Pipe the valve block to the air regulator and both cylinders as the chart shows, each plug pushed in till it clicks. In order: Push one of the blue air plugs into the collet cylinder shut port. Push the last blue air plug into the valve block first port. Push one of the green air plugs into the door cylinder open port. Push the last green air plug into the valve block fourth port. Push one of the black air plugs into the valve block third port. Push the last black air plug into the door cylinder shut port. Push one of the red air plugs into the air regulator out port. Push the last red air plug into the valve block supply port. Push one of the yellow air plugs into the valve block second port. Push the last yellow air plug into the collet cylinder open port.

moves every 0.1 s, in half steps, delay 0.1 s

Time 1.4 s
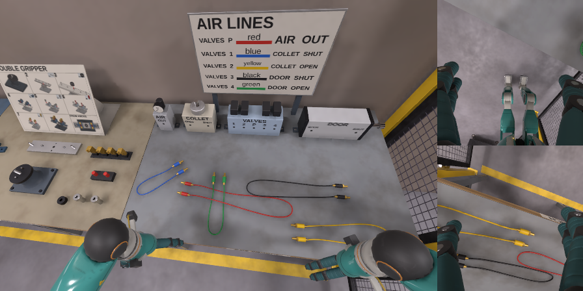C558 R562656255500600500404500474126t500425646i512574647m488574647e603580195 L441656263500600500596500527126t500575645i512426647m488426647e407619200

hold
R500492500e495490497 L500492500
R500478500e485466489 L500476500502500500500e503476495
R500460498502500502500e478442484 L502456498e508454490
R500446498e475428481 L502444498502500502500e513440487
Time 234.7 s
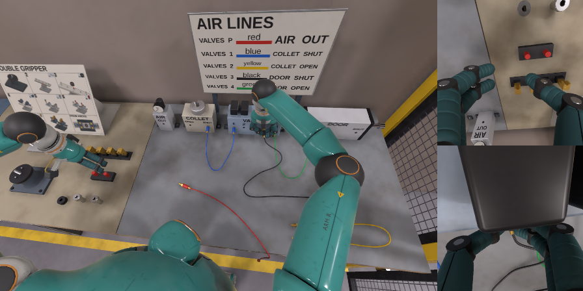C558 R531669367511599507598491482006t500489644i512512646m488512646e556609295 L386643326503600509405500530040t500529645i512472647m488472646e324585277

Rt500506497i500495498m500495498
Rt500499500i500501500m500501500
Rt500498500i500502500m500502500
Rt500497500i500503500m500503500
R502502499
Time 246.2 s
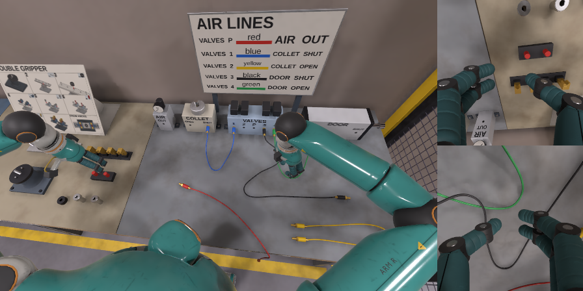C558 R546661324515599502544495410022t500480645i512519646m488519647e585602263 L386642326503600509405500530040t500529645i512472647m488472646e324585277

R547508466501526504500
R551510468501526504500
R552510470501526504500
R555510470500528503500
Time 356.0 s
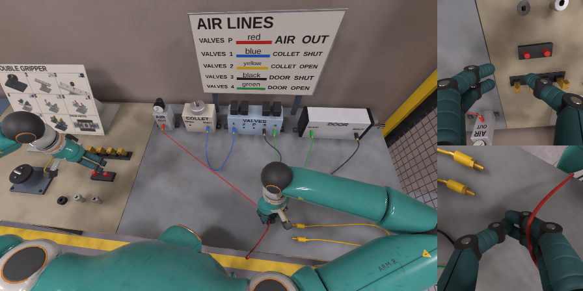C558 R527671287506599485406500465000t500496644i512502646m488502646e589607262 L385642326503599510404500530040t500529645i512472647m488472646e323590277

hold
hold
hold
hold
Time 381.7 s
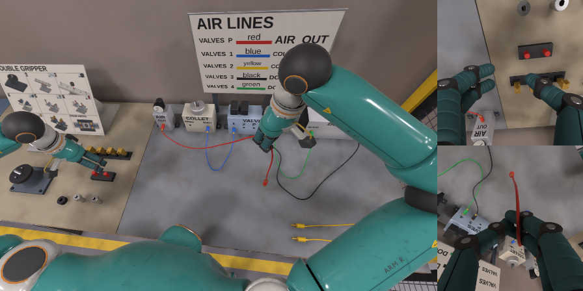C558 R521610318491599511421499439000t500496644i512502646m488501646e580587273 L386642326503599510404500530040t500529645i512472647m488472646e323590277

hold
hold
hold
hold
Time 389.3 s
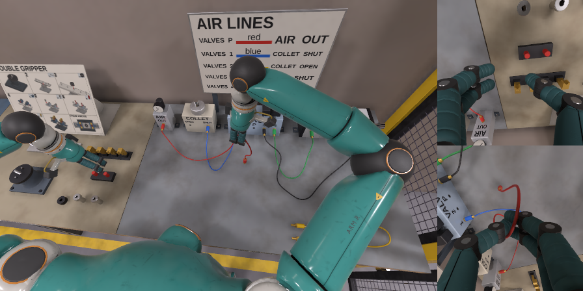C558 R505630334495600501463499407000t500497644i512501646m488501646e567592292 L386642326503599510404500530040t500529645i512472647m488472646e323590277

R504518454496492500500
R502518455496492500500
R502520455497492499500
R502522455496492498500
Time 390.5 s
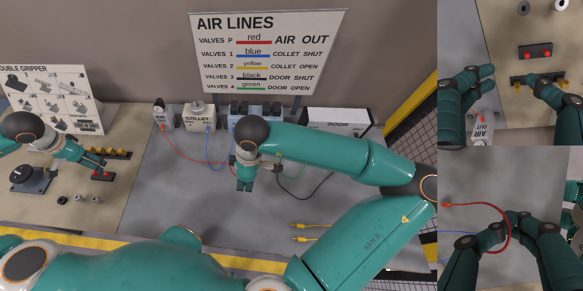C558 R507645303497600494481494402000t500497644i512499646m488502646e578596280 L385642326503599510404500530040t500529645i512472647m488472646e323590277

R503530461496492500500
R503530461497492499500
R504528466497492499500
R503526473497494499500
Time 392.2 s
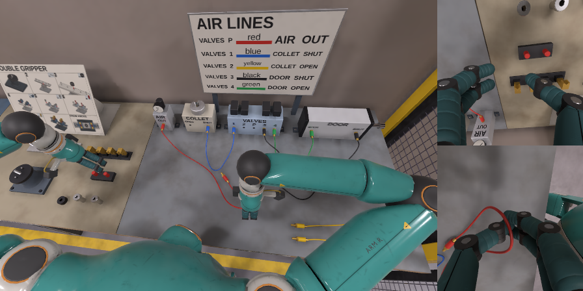C558 R509660289499599486491485401000t500497644i512499646m488502646e582602277 L386642326503599510404500530040t500529645i512472647m488472646e323590277

R504526491491500500500
R505526493492500502500
R507528492492500502500
R506528490493500499500
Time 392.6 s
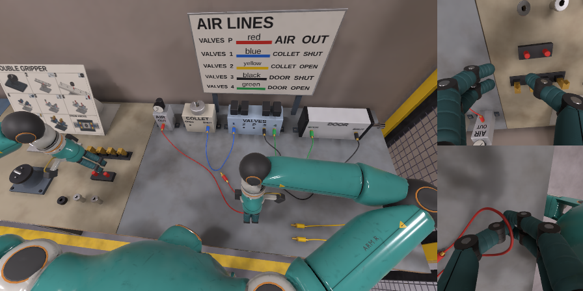C558 R510666287498598479491479403000t500497644i512499646m488502646e583606276 L386642326503599510404500530040t500529645i512472647m488472646e323590277

R504526491493500499500
R503522494494500501500
R503518494494500501500t500509495i500493496
Rt500502498i500501499m500499498
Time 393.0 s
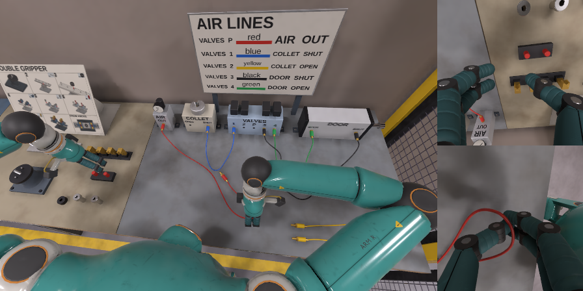C558 R511671286497597474491474404000t500497644i512499646m488502646e583609276 L386642326503599510404500530040t500529645i512472647m488472646e323590277

Rt500487501i500515501m500513500
Rt500478501i500519500m500520500
Rt500477502i500524501m500522501
Rt500485501
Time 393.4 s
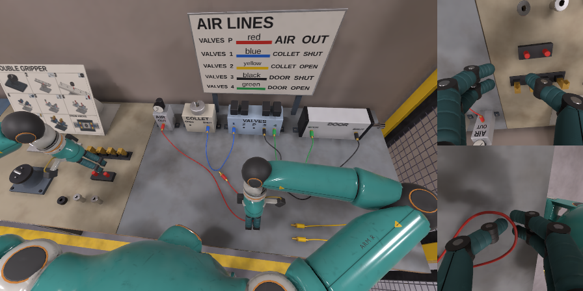C558 R511671285497596474491474404019t500480645i512515646m488517646e583609276 L385642326503599510404500530040t500529645i512472647m488472646e323590277

Ri500511501
hold
hold
R499494503502502499500
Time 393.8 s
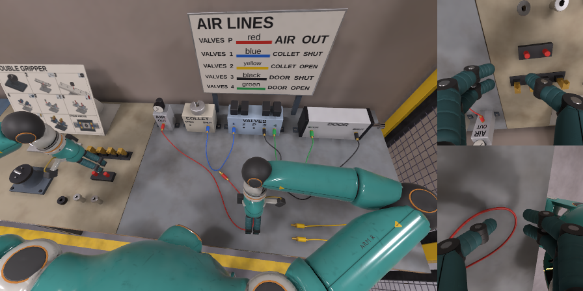C558 R511671285497597474491474404035t500473645i512525647m488525647e583609276 L386642326503599510404500530040t500529645i512472647m488472646e323590277

R500488504503504501500
R500484504504506500500
R499482503
R499480505503504498500
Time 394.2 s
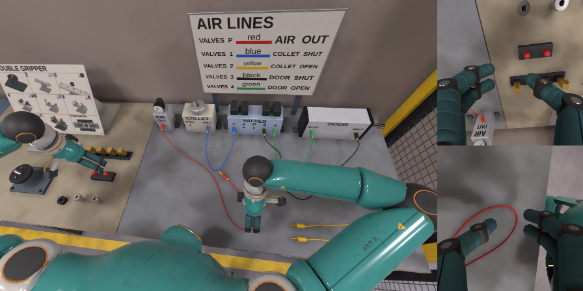C558 R511668286497597476488476404035t500473645i512525647m488526647e583608275 L386642326503599510404500530040t500529645i512472647m488472646e323590277

R499480507504506500500
R500482504503506501500
R499484503503504501500
R499490503502502499500
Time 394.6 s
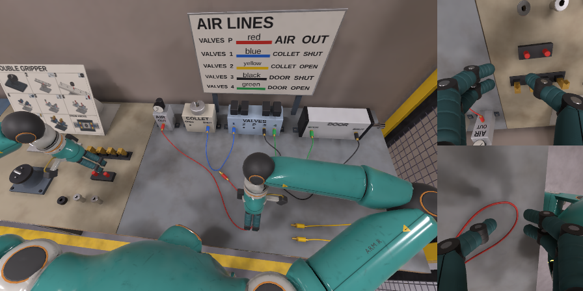C558 R511664287496598479485478404035t500473645i512525647m488526647e583605275 L386642326503599510404500530040t500529645i512472647m488472646e323590277

hold
hold
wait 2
R495502507500504500500t500504500i500496500m500495500
R491502517503508501500t500505500i500495500
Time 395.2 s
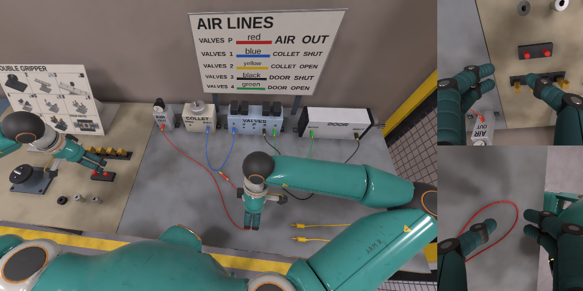C558 R511663288496598479484479404035t500473645i512525647m488526647e583605275 L386642326503599510404500530040t500529645i512472647m488472646e323590277

R488502528504512500500i500495500m500495500
R484502537506514499500t500502500i500499500m500499500
R482504540506518499500t500504499i500497499m500496499
R480504541506520499500t500502500i500498500m500498500
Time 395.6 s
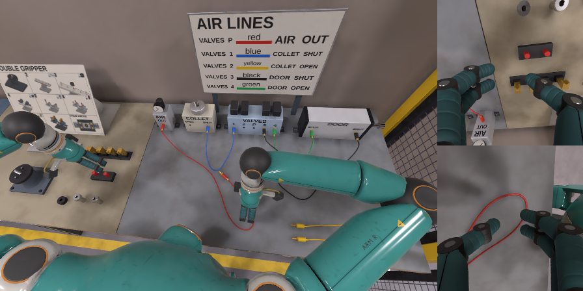C558 R508664294495598483474482405026t500478645i512521647m488521647e580606280 L386642326502599510404499530040t500529645i512472647m488472646e323590277

R479504544506520499500t500504499i500497499m500496499
R478504542507518501500t500508497i500493498m500493498
R480504541509518500500t500501500i500499500m500499500
R480506541508520498500t500504499i500497499m500496499
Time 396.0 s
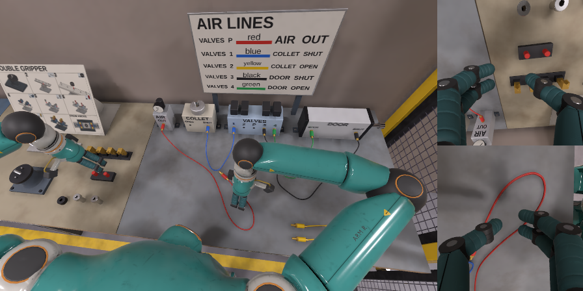C558 R503665304493599488461487409015t500484644i512516645m488516645e577608285 L386642326502599510404499530040t500529645i512472647m488472646e323590277

R479508540506520499500t500496502i500503501m500503501
R479508540507518501500i500502501
R479508540507518501500
R476510539506520499500
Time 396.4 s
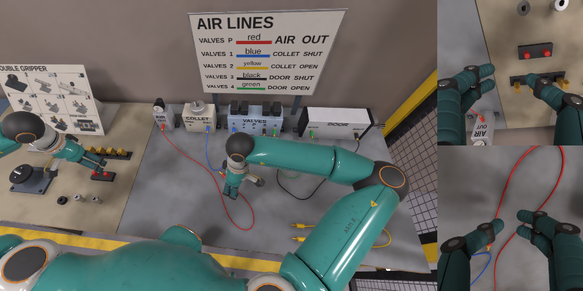C558 R499666312493600494449491414018t500482645i512517646m488517646e573609289 L386642326503599510404499530040t500529645i512472647m488472646e323590277

R476512539508520498500
R477516541509520500500
R478516538507518501500
R479516532506516499500
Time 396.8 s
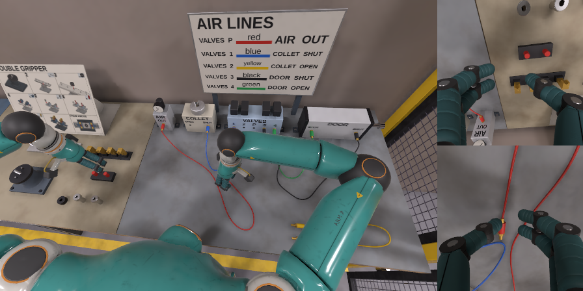C558 R494670322493600500436496423020t500481645i512518646m488518646e567612296 L385642326503599510404499530040t500529645i512472647m488472646e323590277

R484512525504514500500
R489508518504510500500
R496504509
hold
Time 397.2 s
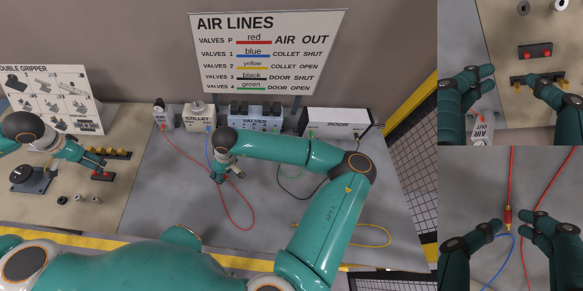C558 R491672326494600504429498429020t500481645i512518646m488518646e564613298 L386642326503599510404499530040t500529645i512472647m488472646e323590277

hold
hold
R500504500
R500508500500498500500
R502514499500496500500
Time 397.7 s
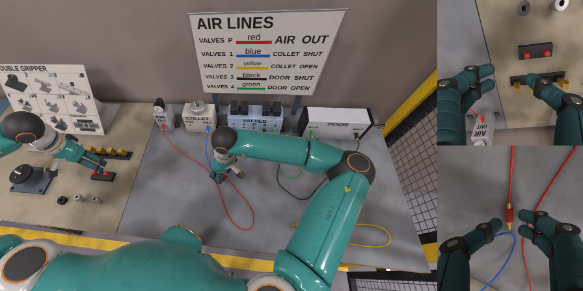C558 R491672327494600504429499429020t500481645i512518646m488518646e564613298 L386642326503599510404500530040t500529645i512472647m488472646e323590277

R502516499
R500516500498498501500
R500514500
R500514500500498500500
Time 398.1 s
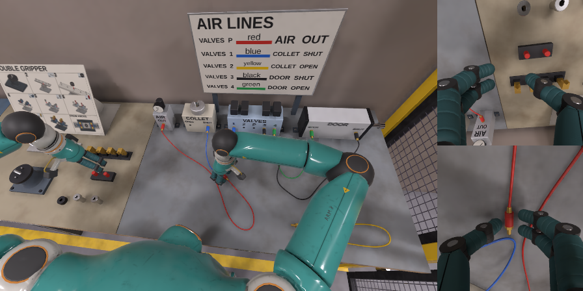C558 R491676327494600504431498428020t500481645i512518646m488518646e564615298 L386642326503599510404500530040t500529645i512472647m488472646e323590277

R500514500
R500514500
R500512500
hold
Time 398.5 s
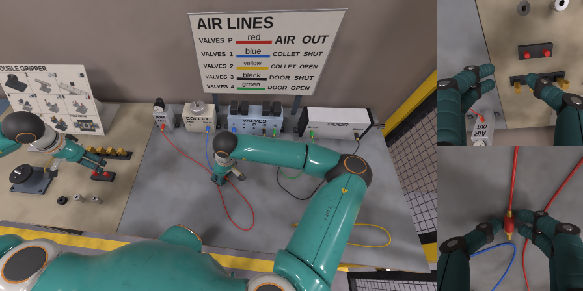C558 R491679327494600504431498427020t500481645i512518646m488518646e564617298 L386642326503599510404500530040t500529645i512472647m488472646e323590277

Rt500504500i500496500m500497500
Rm500496500
hold
R501504502t500505500i500495500m500496500
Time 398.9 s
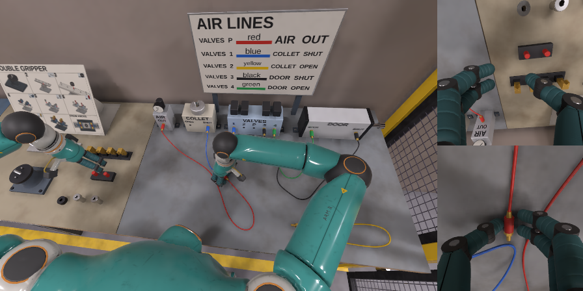C558 R491679326494600504431498427015t500484645i512517647m488515646e564617298 L385642326503599510404500530040t500529645i512472647m488472646e323590277

Rt500505500m500496500
Ri500495500m500496500
Rt500505500i500494500m500496500
Rt500499500m500501500
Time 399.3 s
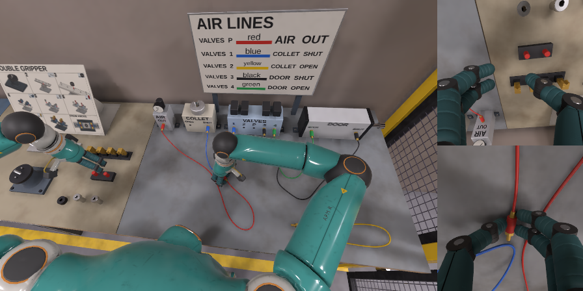C558 R491679326494600503431498427010t500488646i512516647m488512647e564617298 L385642326503599510404500530040t500529645i512472647m488472646e323590277

Ri500494500
Ri500493499
R502506503i500493499
Ri500492499
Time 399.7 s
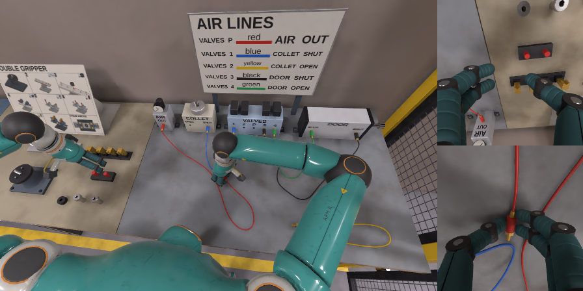C558 R490678326493600503431498427011t500486646i512515648m488514647e564617298 L385642326503599510404500530040t500529645i512472647m488472646e323590277

hold
Ri500492499
Ri500492499
Ri500492499
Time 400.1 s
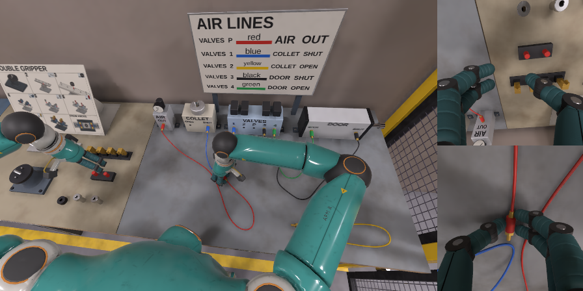C558 R490678326493600503431498427010t500486646i512514648m488514647e564617298 L385642326503599510404500530040t500529645i512472647m488472646e323590277

Ri500491499
Rt500502500i500495498m500499500
Rt500505498i500493497m500497499
Rt500508497i500490496m500494498
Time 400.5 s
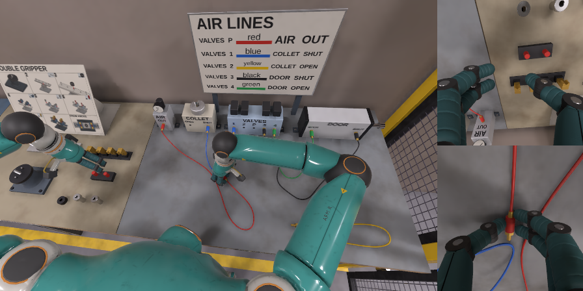C558 R490678326493600503431498427009t500487646i512512648m488513647e564617298 L385642326503599510404500530040t500529645i512472647m488472646e323590277

hold
hold
R505500501
R507492501m500495498
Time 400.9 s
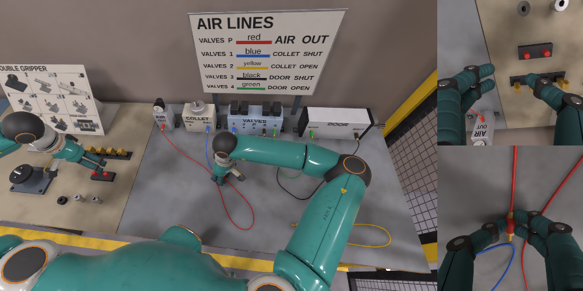C558 R490678326494600503431498427007t500488645i512512647m488512646e564617298 L385642326503599510404500530040t500529645i512472647m488472646e323590277

R504486500
R503484498t500505498i500493497m500497499e502482496
R503484498
R503486498
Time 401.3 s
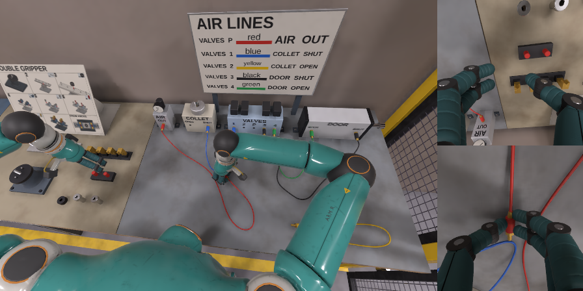C558 R492676326494600504431499427006t500488645i512511647m488511646e565615297 L386642326503599510404499530040t500529645i512472647m488472646e323590277

R502492499
hold
R500500500
hold
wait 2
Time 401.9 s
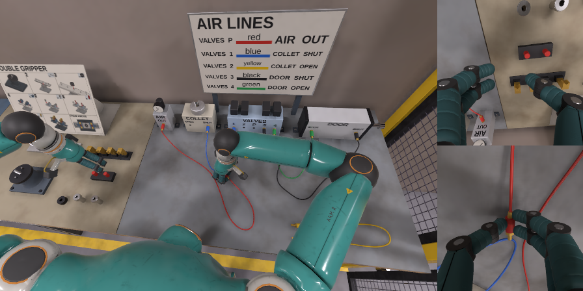C558 R492674326494600504431499427006t500488645i512511647m488511646e565613297 L386642326503599510404500530040t500529645i512472647m488472646e323590277

hold
R500502500
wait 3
R504498500500502500500
R509494500500506500500
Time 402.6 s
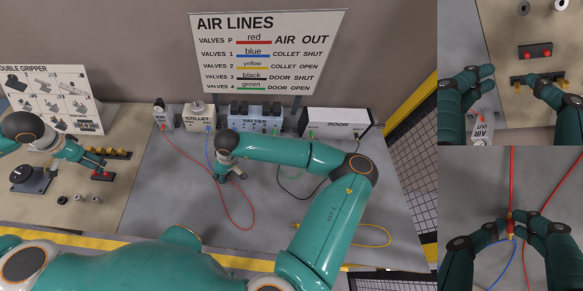C558 R492674326494600504431498427006t500488645i512511647m488511646e565613297 L386642326503599510404500530040t500529645i512472647m488472646e323590277

R516492500500510500500
R524490502502512499500
R531486506502516499500
R532486507500518500500
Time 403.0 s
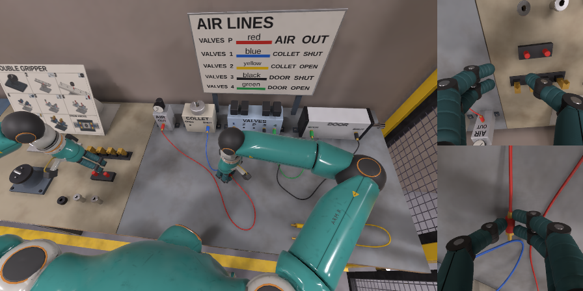C558 R497672327495600505424499434006t500488645i512511647m488511646e569612294 L386642326503599510404500530040t500529645i512472647m488472646e323590277

R533486509500520500500
R532488512502520499500
R529490514502520499500
R528492516501520497500
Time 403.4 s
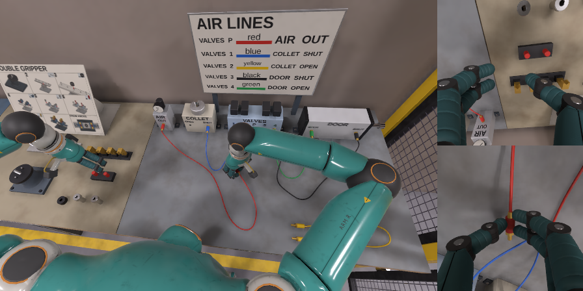C558 R504669329496600507416500446006t500488645i512511647m488511646e572610290 L386642326503599510404500530040t500529645i512472647m488472646e323590277

R526494517501520497500
R524496521502520499500
R524496526500520500500
R525496527500518500500
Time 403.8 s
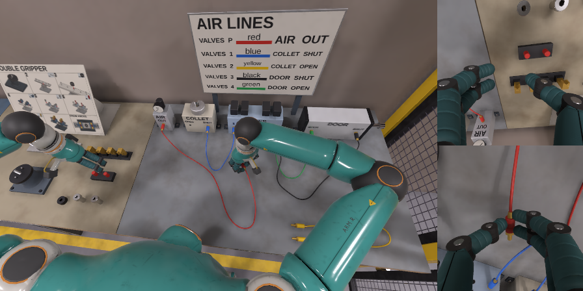C558 R509668333498600508409501458006t500488645i512511647m488511646e573609289 L385642326503599510404500530040t500529645i512472647m488472646e323590277

R524496530502520499500
R521496532502520499500
R519498533502520499500
R517498534502520499500
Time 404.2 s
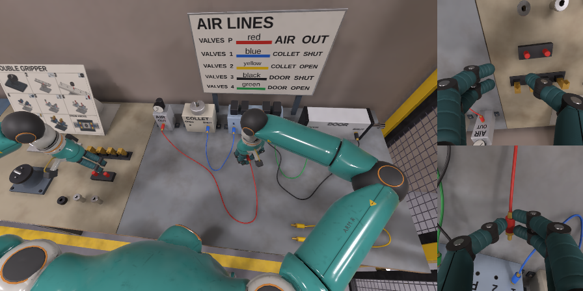C558 R514667340499600508403501474006t500488645i512511647m488511646e573609289 L386642326503599510404499530040t500529645i512472647m488472646e323590277

R515498535502520499500
R511500535502520499500
R508502534502520499500
R506500535502520499500
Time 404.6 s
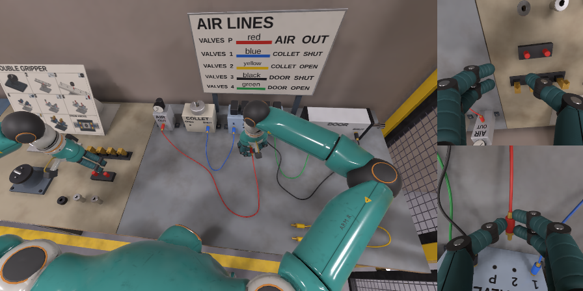C558 R517667347501600509401502487006t500488645i512511647m488511646e572609291 L386642326503599510404499530040t500529645i512472647m488472646e323590277

R506500535502520499500
R506500535502518499500
R508500534502516499500
R506500535502514499500
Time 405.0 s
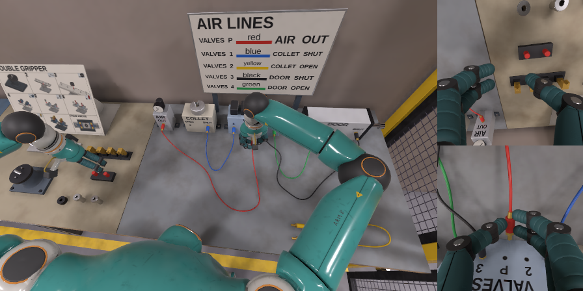C558 R518667356503599510400503503006t500488645i512511647m488511646e567610295 L386642326503599510404499530040t500529645i512472647m488472646e323590277

R506500531
R503500526
R504500519
R501500513
